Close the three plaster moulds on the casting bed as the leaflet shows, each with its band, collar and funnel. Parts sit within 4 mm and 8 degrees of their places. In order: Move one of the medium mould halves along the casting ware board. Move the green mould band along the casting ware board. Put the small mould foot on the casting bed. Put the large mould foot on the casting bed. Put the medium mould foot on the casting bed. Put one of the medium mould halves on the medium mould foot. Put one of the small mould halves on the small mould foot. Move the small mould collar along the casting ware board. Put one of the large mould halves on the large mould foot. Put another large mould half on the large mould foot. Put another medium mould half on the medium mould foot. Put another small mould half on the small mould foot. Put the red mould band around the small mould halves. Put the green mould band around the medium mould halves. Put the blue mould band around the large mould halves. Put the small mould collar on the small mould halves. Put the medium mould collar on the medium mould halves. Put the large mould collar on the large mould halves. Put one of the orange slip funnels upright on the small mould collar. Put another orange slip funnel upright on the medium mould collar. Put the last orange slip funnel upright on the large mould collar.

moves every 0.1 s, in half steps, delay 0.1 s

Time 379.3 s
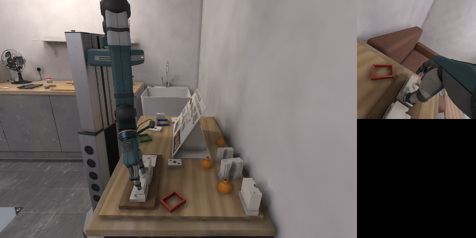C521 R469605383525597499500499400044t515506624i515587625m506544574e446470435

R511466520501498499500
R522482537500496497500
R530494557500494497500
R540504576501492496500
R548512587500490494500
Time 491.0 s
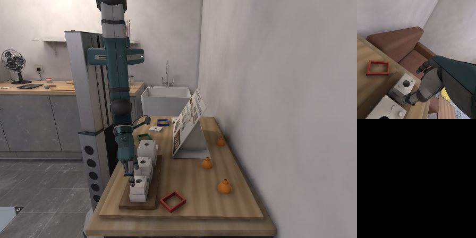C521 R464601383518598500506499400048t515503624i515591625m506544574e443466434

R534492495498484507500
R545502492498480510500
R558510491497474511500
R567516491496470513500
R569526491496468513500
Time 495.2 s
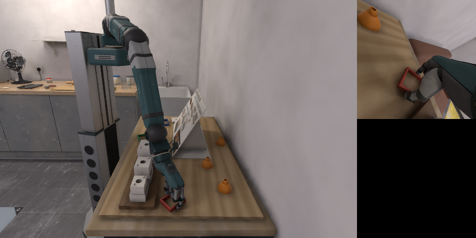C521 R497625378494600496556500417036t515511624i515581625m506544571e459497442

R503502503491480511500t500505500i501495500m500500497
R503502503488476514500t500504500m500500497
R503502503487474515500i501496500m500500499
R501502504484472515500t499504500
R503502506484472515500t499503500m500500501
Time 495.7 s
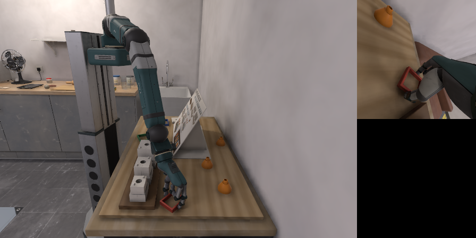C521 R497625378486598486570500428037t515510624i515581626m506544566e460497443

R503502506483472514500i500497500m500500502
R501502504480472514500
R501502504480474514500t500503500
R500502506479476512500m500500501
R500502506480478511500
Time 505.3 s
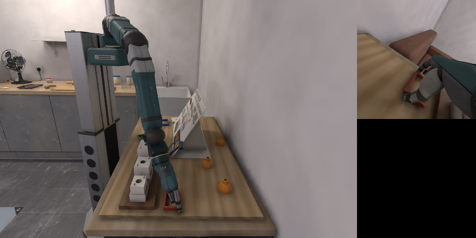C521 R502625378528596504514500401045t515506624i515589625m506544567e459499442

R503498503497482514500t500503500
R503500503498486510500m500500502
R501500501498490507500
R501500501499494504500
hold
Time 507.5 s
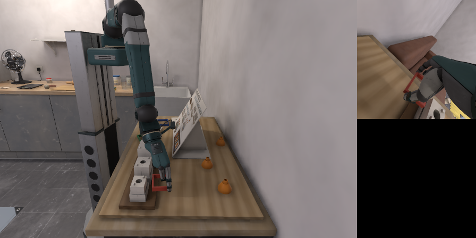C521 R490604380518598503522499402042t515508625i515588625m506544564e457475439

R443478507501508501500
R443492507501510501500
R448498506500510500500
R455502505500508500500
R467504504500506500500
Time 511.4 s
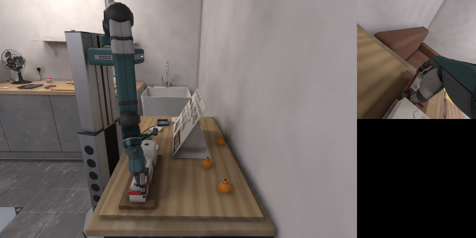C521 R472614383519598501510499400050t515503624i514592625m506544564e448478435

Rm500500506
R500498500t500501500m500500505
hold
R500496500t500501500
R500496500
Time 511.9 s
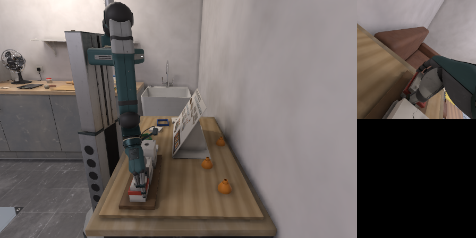C521 R472613383519598501510499400052t515501624i515592625m506544573e448478435

R500496500
hold
hold
hold
R500484500
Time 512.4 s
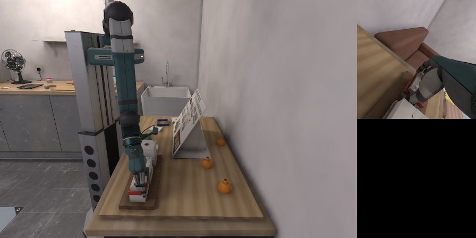C521 R472613383519598501510499400052t515501624i515592625m506544574e448477435

R500468500
R500450500
R499440501
R500442506
R498454513501502499500
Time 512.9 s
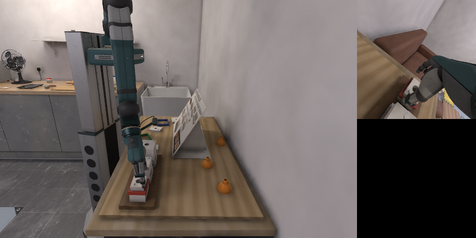C521 R472602383519598501509499400052t515501624i515592625m506544574e447468435

R495470532
R492480552500502497500
R487484576
R484484590500500497500
R484486602500502494500
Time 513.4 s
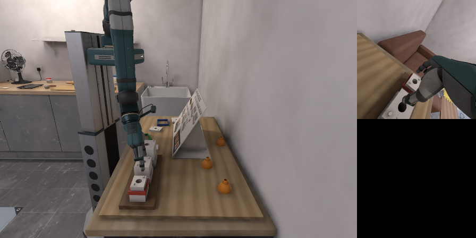C521 R470594396521598501508499400052t515501624i515592625m506544574e448458437

R482488606
R482492606501500496500
R482496609501500496500
R482498609501500496500
R482500609500500494500
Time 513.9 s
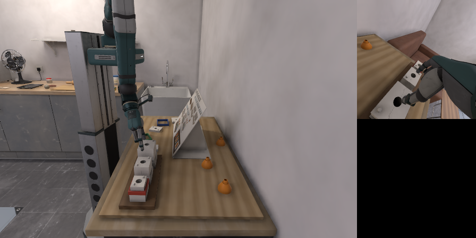C521 R465592424525597501508499400052t515501624i515592625m506544574e451454439

R484502607500498494500
R484504604501496496500
R486506594501496496500
R489508583501496496500
R490512568501496496500
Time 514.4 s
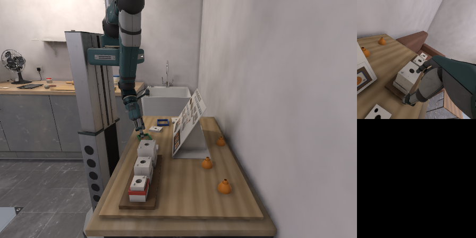C521 R460592450529596502510499401052t515501624i515592625m506544574e457464440

R492518555
R494530545501496499500
R495542544500496497500
R490544556500494497500
R487540573501492496500
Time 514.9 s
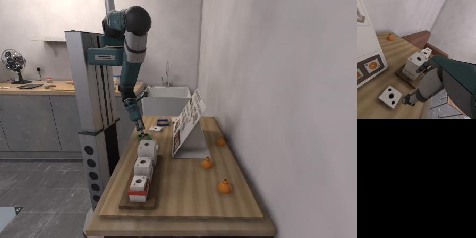C521 R458599464532595503514499401052t515501624i515592625m506544574e462480441

R486538589501486496500
R483540594501482496500
R484538590501480496500
R486536580501480496500
R487530568501480496500
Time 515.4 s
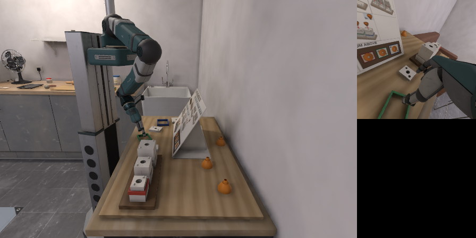C521 R455609487534594509528499404052t515501624i515592625m506544574e471506453

R490526556503480497500
R494522539501484499500
R497518525501488499500
R498514516
R498512507500496500500
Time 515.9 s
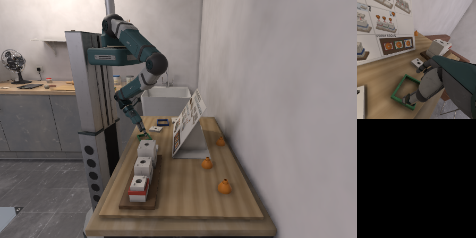C521 R453616498534593515541500409052t515501624i515592625m506544574e477519467

R500508503500498500500
hold
hold
hold
R500512500501502499500t500490500i500510500
R500526500503504497500
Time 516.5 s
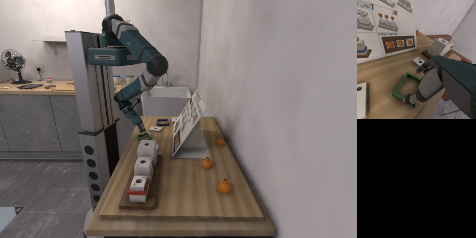C521 R453617499534593516542500409052t515501624i515592625m506544574e477520469

R500530500
R500526500
R500520500
R500514500
hold
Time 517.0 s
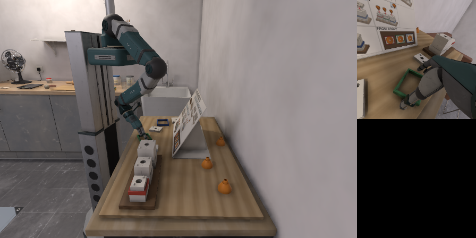C521 R453623499536592516540500409066t515492624i515602625m506544574e476524470

hold
hold
R499502501t500505500i500492501
R499504501
Rt500505500
Rt500505500i500495500
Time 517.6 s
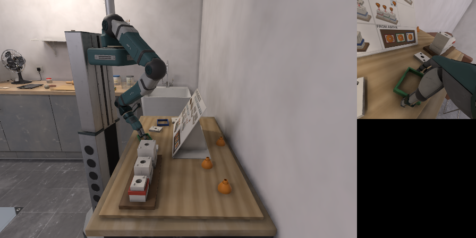C521 R453625499536592516540500409058t515496624i515595626m506544574e475525471

Rt500505500i500496500
Rt500501500i499500500
Rt500505501i500496501
Rt500509501i500492501m500500497
Rt500511501i501489501
Rm500500497
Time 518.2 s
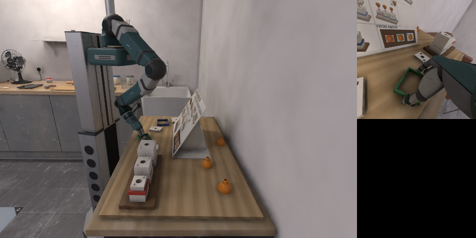C521 R453625499536592516540500409054t515499625i515593626m506544572e475525471

Rt500509501m500500497
R500500500497494503500t500507501i500493501m500500497
R500500500496490507500t500505501i500494501m500500497
R503500500496488510500i500496500m500500497
R503500500496488510500t500504500
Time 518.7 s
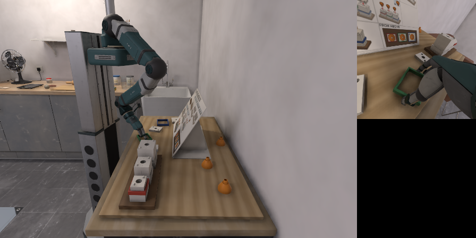C521 R453625499532593516544500410054t515499625i515593626m506544568e476524471

R501500501496488507500i500497500m500500499
R501500501497490506500t500503500m500500501
R500500500499494504500
R501500499497496503500m500500502
Rt499502500i500497500m500500502
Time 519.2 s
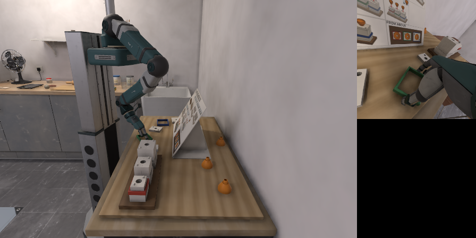C521 R453625499525596516552500414054t515499624i515594625m506544567e478522471

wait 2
Rm500500501
Rt500506501i500495501
Rt501517501i501484501
Rt501530500i502471500m500500498
Rt501537498i502464497m500500497
Rt501536497
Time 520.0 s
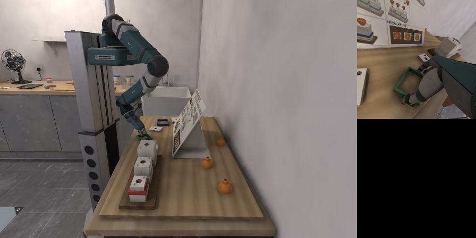C521 R453625499525596515553500415052t515500625i516592626m506544569e478522471

R500500500t501537497i502463496m500500497
R500498500m500500497
R500484500
R501470496500502500500
R502462484500510500500t503537497m500501498
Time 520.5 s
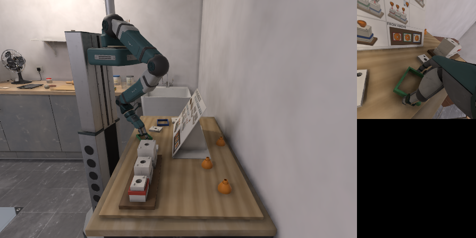C521 R453622499525596515552500415052t514501625i515592626m506544564e478521471

R505462468500518500500
R508460445500526500500
R511456425500530500500
R514452411500530500500
R514448406500528500500
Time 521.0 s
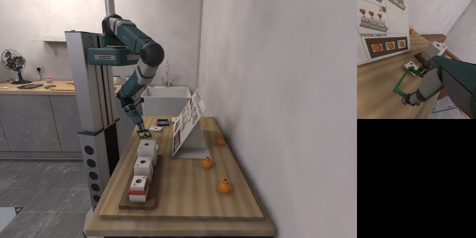C521 R455612486527596510534500406052t515501625i515592626m506545563e474508457

R513448407500524500500
R512448411499520499500
R510448421499516499500
R507448435500512500500
R507456446499508501500
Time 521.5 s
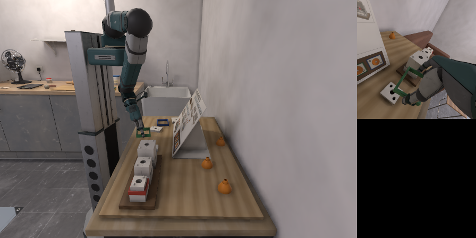C521 R458598463529596504515500401052t515501625i515592626m506545563e463481442

R508464451499506501500
R511476437500508500500
R513486418500510500500
R515492403500510500500
R515492394499510501500
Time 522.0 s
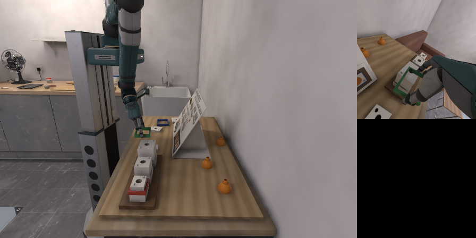C521 R461591445529596502508500400052t515501625i515592626m506545563e456463440

R516494390497510500500
R516496390497508500500
R513500396500508500500
R512500405500506500500
R509508422499504501500
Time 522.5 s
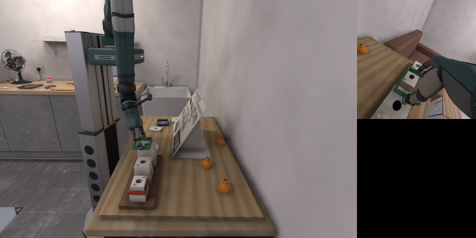C521 R465590417530596499500499400052t515501625i515592626m506545563e450454439

R507516441499502501500
R504524463
R500526480500502500500
R499520493
R499512499
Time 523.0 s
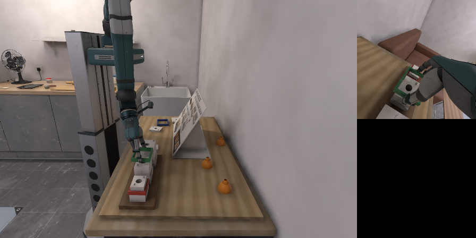C521 R467596406529596499499499400052t515501625i515592626m506545563e448458437

R500506500
R500504500
R500502500
hold
hold
R500510503
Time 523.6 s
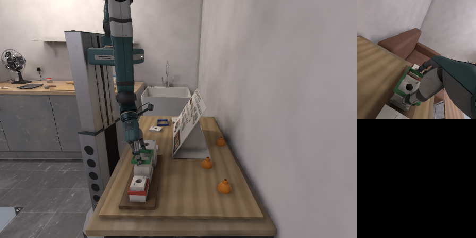C521 R467597406529596499498499400052t515501625i515592626m506545563e448460437

R500520503501502499500
R501522501
R501518501
R500512500
R500510500
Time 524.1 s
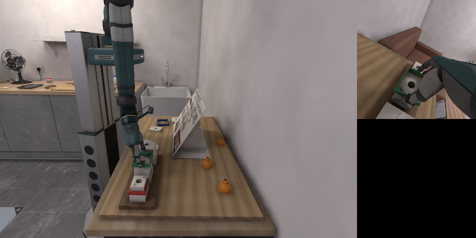C521 R467601406530595499498500400052t515501625i515592626m506545563e448464436

R500510500
R500510500
R500506500
hold
hold
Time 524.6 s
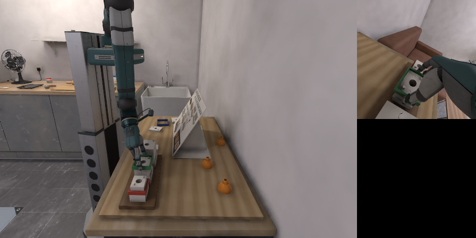C521 R467604406530595499498500400052t515501625i515592626m506545563e448466436

R500508500
R500514500
R500516500
R500510500
R499506501
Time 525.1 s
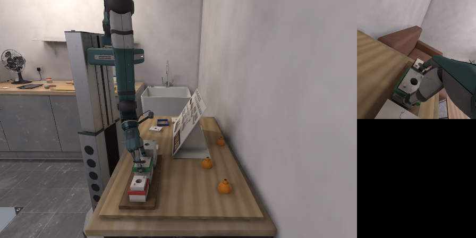C521 R467606406530595499498500400052t515501625i515592626m506545563e449469436

hold
R500500500
hold
Rt502528499i502472499
Rt500509501i500491501
Rt500499500i500501500
Rt500497500i500503500
Rt500496500i500504500
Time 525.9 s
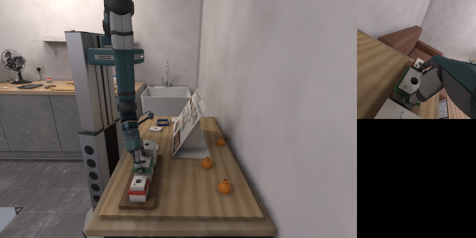C521 R467607406530595499498500400055t515499625i515594626m506545563e449469436

Rt500497500
Ri500503500m500499502
Rt500499500i500502500m500499506
Rt500499500i500502500m500500507
R500498500m500500506
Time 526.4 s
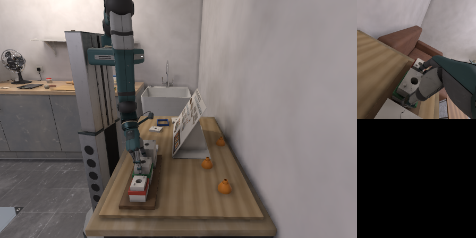C521 R467607406530595499498500400061t514495625i515599626m506544566e449469436

Rm500500506
R500496500
R500496500
R500496500
Rm500500501
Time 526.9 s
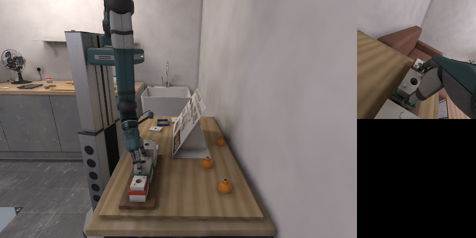C521 R467606406530595499498500400062t514494625i515600626m506544573e448469436

hold
hold
R500484500
R500468500
R500452500
R500444503
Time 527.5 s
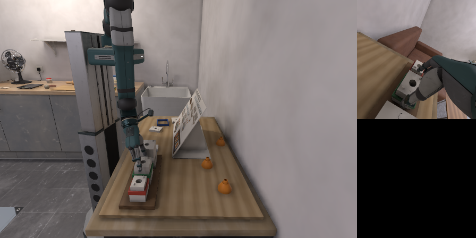C521 R467603406530595499498499400062t514494625i515600626m506544574e448465436

R504452510499496501500
R510466521499490504500
R518480536496484507500
R523488550493478507500
R527492566490472510500
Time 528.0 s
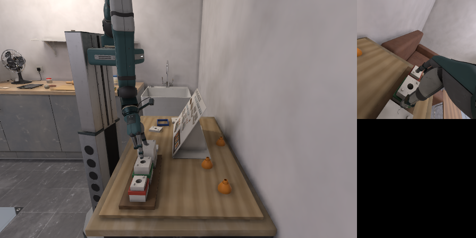C521 R468592410527596499504498400062t514494625i515600626m506544574e450455439

R528492575488468511500
R530492580488466511500
R530496580488466511500
R528502578488466511500
R527510577488466511500
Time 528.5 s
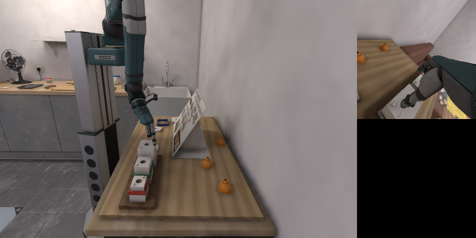C521 R475590429518598495533489406062t514494625i515600626m506544574e460455444

R524514577488464511500
R524514577487464510500
R523512575487466507500
R520514575487466507500
R517514572487464507500
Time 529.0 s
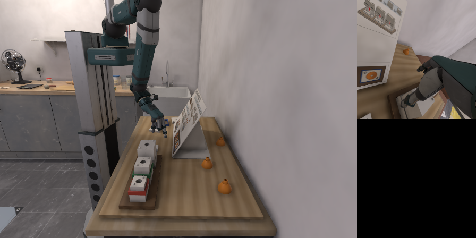C521 R480593448511599488562484423062t514494625i515600626m506544574e473462451

R516514571487464507500
R516514571487464507500
R513514571487464507500
R511514570487464504500
R510512568487464504500
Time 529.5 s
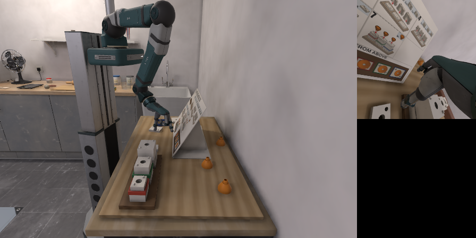C521 R484596466509597479584481449062t514494625i515600626m506544574e486472462

R510512565487464504500
R509512567486464503500
R507512565487464501500
R506512564487464501500
R505512562487464501500
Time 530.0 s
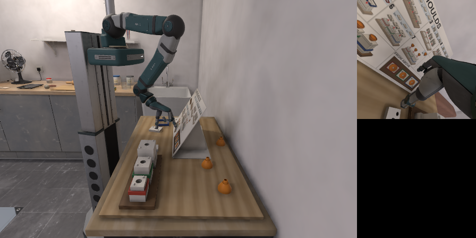C521 R486599483514595471596480481062t514494625i515600626m506544574e496482477

R502512562487464501500
R502512562486464500500
R500512561486464500500
R500512561486464500500
R502512559487464498500
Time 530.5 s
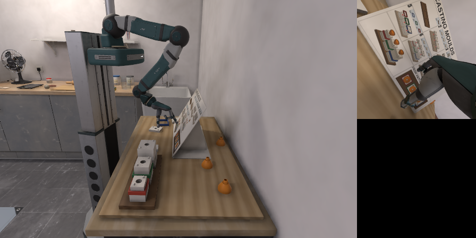C521 R487603498524590465597480516062t514494625i515600626m506544574e502490496

R499512559487464498500
R498512558486464497500
R496512559486464497500
R496512559487464496500
R495512558487464496500
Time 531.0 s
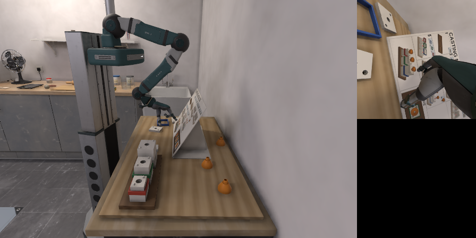C521 R488605513538585463586483549062t514494625i515600626m506544574e503496515

R495512558487464496500
R493512559489464494500
R492514558487464493500
R492514558487464493500
R492512561487464493500
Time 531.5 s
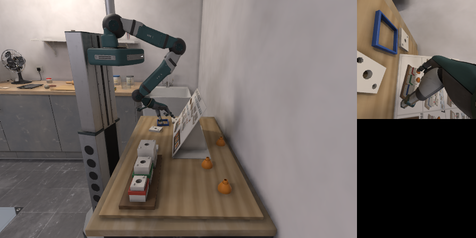C521 R487609528553579468564487575062t514494625i515600626m506544574e499501535

R490512559489464491500
R489514561489464491500
R489514561489464491500
R489514561489466488500
R488514559490468490500
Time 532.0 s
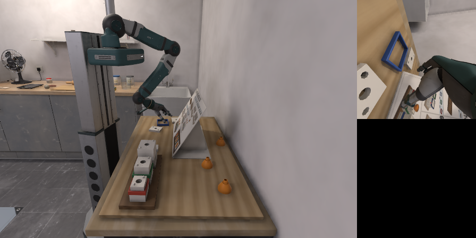C521 R485612544568571479536493593062t514494625i515600626m506544574e491504553

R489512555490470490500
R489510546492474491500
R491508539495478491500
R492510530497484494500
R494512523497488497500
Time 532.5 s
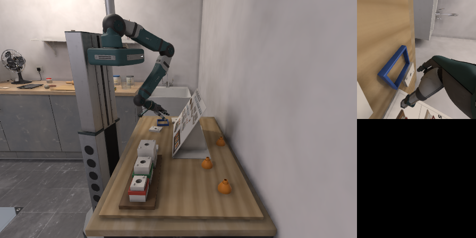C521 R483615558578563492511499599062t514494625i515600626m506544574e483507565

R496512513
R498510507499496499500
R500506503
R499502501
hold
